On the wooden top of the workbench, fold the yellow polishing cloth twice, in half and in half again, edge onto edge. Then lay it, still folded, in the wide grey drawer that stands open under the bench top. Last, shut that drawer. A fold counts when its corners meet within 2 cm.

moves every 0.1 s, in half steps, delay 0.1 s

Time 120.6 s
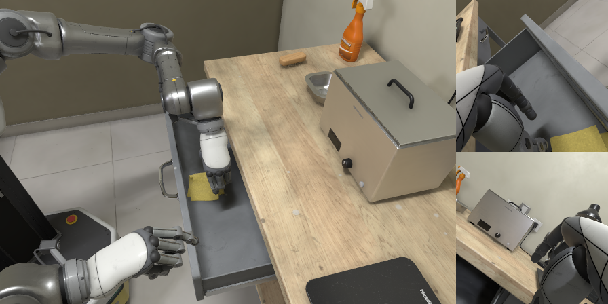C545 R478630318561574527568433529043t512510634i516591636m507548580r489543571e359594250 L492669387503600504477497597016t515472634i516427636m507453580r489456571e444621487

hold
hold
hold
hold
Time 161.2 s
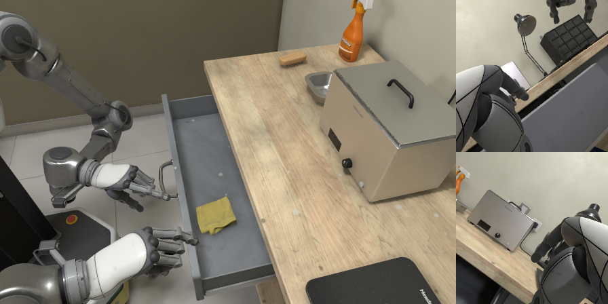C545 R478630318561574527568433529043t512510634i516591636m507548580r489543571e359594250 L453663367570570485432571515074t509510633i516388634m507453580r489457571e405674461

L488602497e480502518
L500598502e488498517
L504580504e493498511
L502556502e495500506
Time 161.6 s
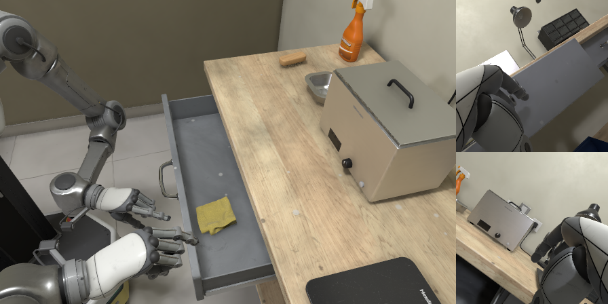C545 R478630318561574527568433529043t512510634i516591636m507548580r489543571e359594250 L452685366571569486432572514074t509510633i516388634m507453580r489457571e399675464

L500528502
hold
hold
hold
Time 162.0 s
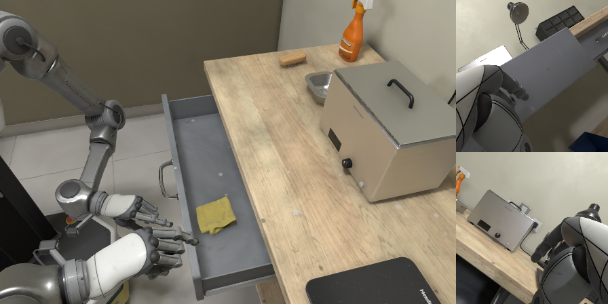C545 R478630318561574527568433529043t512510634i516591636m507548580r489543571e359594250 L452690366570570485432572514074t509510633i516388634m507453580r489457571e398675465

hold
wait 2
L500500502
hold
L500498500
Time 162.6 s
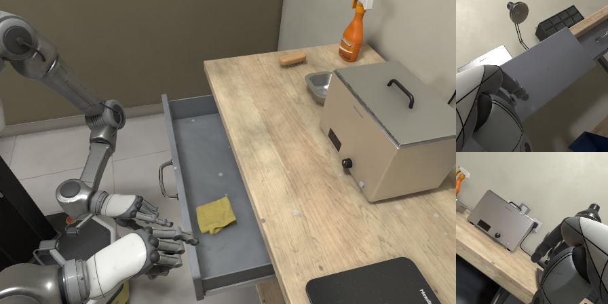C545 R478630318561574527568433529043t512510634i516591636m507548580r489543571e359594250 L452691367570570485432572514074t509510633i516388634m507453580r489457571e398675465

hold
hold
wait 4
L514498503
L529498507
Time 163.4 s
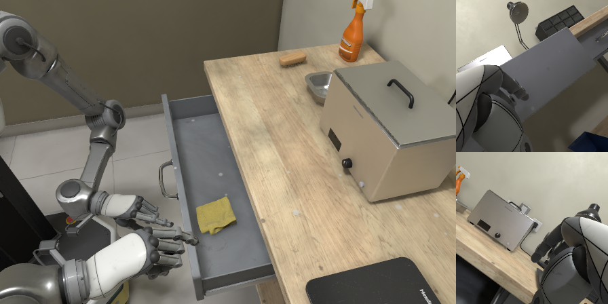C545 R478630318561574527568433529043t512510634i516591636m507548580r489543571e359594250 L452690366570570485432572514074t509510633i516388634m507453580r489457571e398675465

L535500510
L535500510
L537498510
L541498510498498500500e528488505
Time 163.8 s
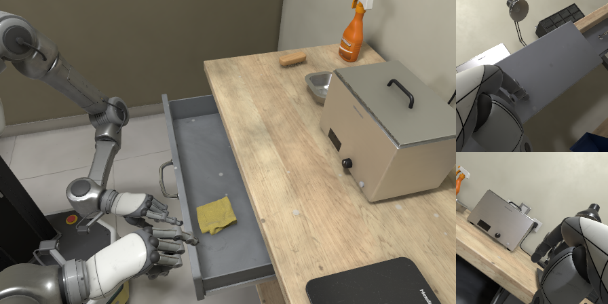C545 R478630318561574527568433529043t512510634i516591636m507548580r489543571e359594250 L459690368570570485432572515073t509510633i517389635m507453580r489457571e402674467

L543500510
L547500513i499497499
L559500516
L573498518
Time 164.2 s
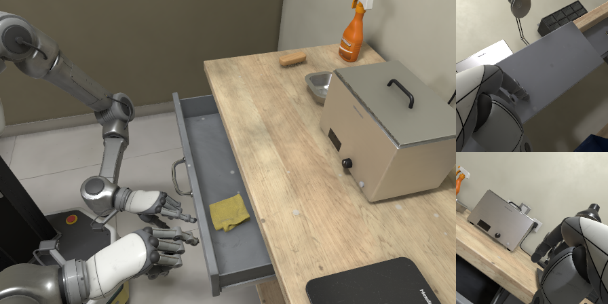C545 R478630318561574527568433529043t512510634i516591636m507548580r489543571e359594250 L469690370571569485432572514073t509510633i517389635m507453580r489457571e407671468

L580498520i498497499e543474509
L582500521
L580498520500500500500i498496498
L578496522
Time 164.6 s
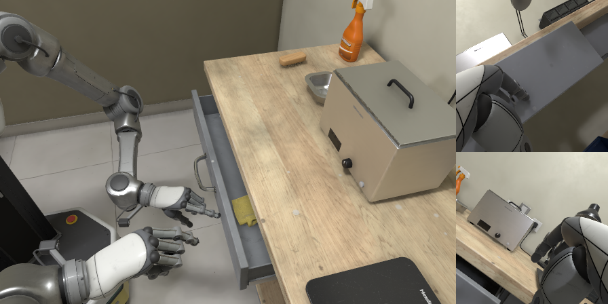C545 R478630318561574527568433529043t512510634i516591636m507548580r489543571e359594250 L485691374571569485432572514073t509510633i516389635m507453580r489457571e415666470

L576496520
L574498520e536476498
L563500517i499493497
L545498513
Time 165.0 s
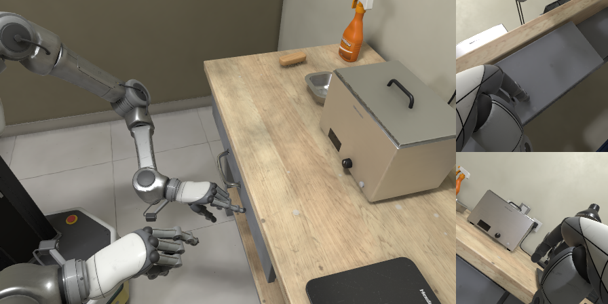C545 R478630318561574527568433529043t512510634i516591636m507548580r489543571e359594250 L502691378571569485432572514072t509510633i516391635m507453580r489457571e422661471

L521496506i499493497
L506496503
Li500494498
hold
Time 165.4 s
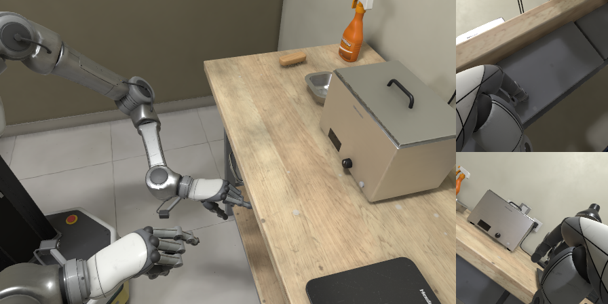C545 R478630318561574527568433529043t512510634i516591636m507548580r489543571e359594250 L508691379571569485432572514073t509510633i516389634m507453580r489457571e424659471

hold
hold
Li500499499
L500498502
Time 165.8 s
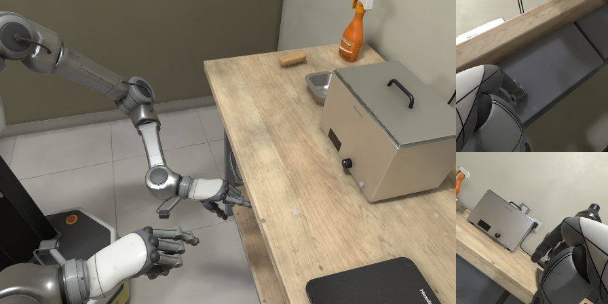C545 R478630318561574527568433529043t512510634i516591636m507548580r489543571e359594250 L508691379571569485432572514075t509510633i516384633m507453580r489457571e424659471

L506498503i501501500
L510498503
L510498503i500502501
L510498503i500502501
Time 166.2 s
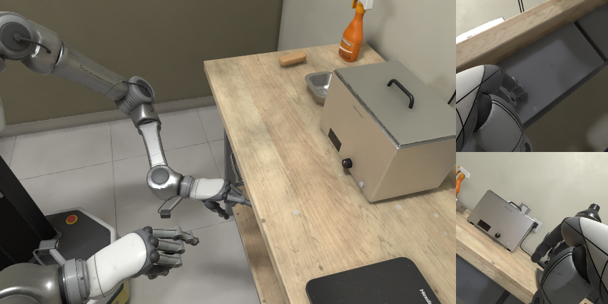C545 R478630318561574527568433529043t512510634i516591636m507548580r489543571e359594250 L509690380571569485432572514075t509510633i517385633m507453580r489457571e425659471

L510498503i500502501
L508498503
L508498503
L510496503
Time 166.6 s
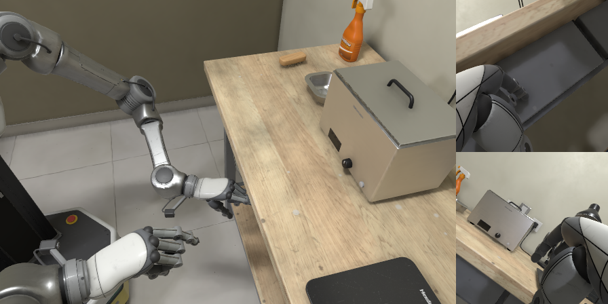C545 R478630318561574527568433529043t512510634i516591636m507548580r489543571e359594250 L512691380570569485432572514074t509510633i517387634m507453580r489457571e425658471

L512498503
L516502504
L520502504i499496499
L500502500i499495498
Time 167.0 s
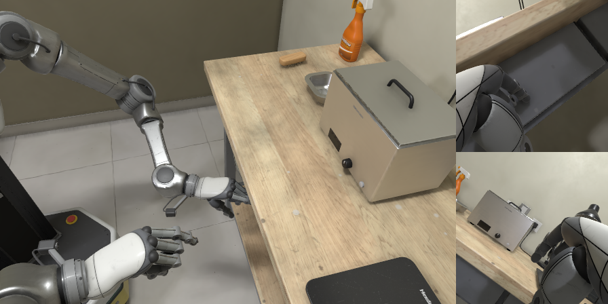C545 R477630318562574527568433529043t512510634i516591636m507548580r489543571e359594250 L512690380572568485433573514071t509510633i517392635m507453580r489457571e426658471

Li499492497
L500500500i498493497
Li499494498
Li499493497
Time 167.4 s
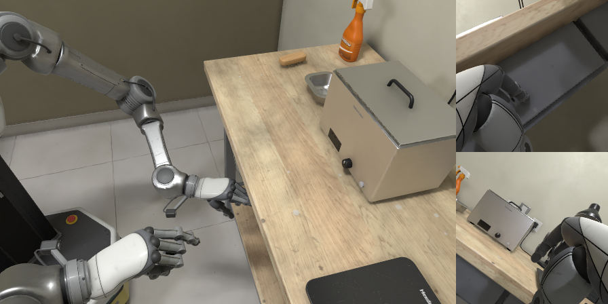C545 R478630318561574527568433529043t512510634i516591636m507548580r489543571e360594251 L512690380571569485433573514072t509510633i517391635m507453580r489457571e426658471

hold
L496500500i499493497
L488500499
L464498494
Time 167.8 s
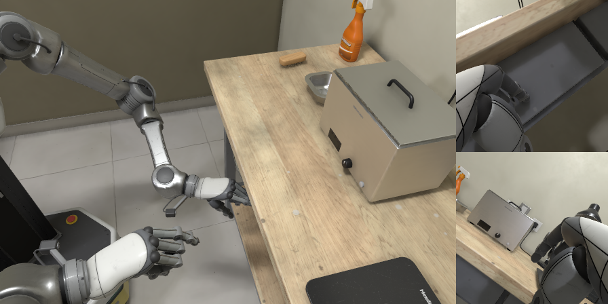C545 R478630318561574527568433529043t512510634i516591636m507548580r489543571e359594250 L512690380571569485432572514072t509510633i516390635m507453580r489457571e425659471

L437498487i500498499
L415498481i500499500e470522497
L406498476e467526493
L404498476e463530490
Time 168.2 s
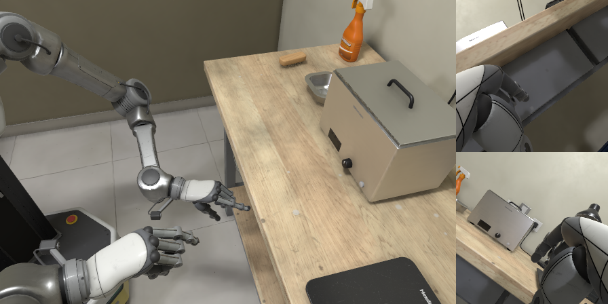C545 R478630318561574527568433529043t512510634i516591636m507548580r489543571e359594250 L500691378570569485432572514073t509510633i516389635m507453580r489457571e420662472

L406500478e461530488
L419498482e465524488
L437498485i500501500e473518489
L463498490
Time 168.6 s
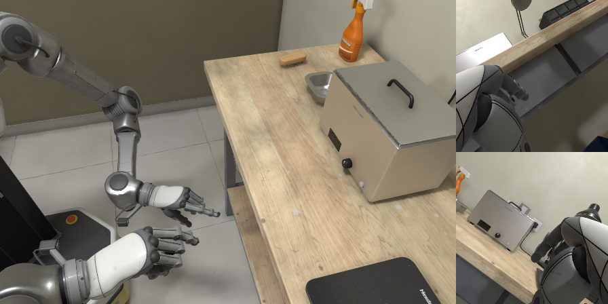C545 R478630318561574527568433529043t512510634i516591636m507548580r489543571e359594250 L480690373570569485432572514074t509510633i516387634m507453580r489457571e412668470

L482500496
hold
hold
L500498500
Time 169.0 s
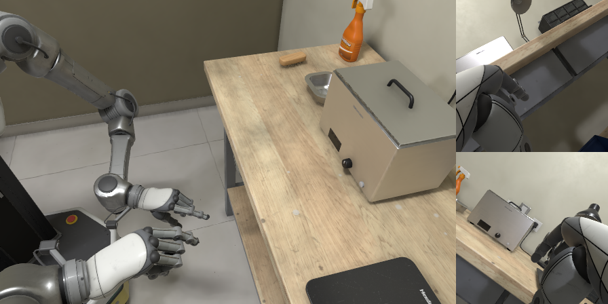C545 R478630318561574527568433529043t512510634i516591636m507548580r489543571e359594250 L475691372571569485432572514073t509510633i516388634m507453580r489457571e409669470

hold
hold
hold
hold
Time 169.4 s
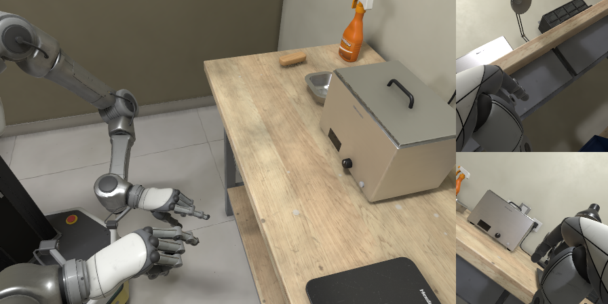C545 R478630318561574527568433529043t512510634i516591636m507548580r489543571e359594250 L475691372570569485432572514073t509510633i516388634m507453580r489457571e409669469

hold
hold
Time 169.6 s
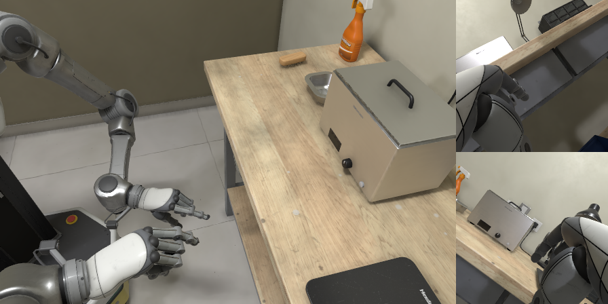C545 R478630318561574527568433529043t512510634i516591636m507548580r489543571e359594250 L475691372570569485432572514073t509510633i516388634m507453580r489457571e409669469

hold
hold
hold
hold
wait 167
done
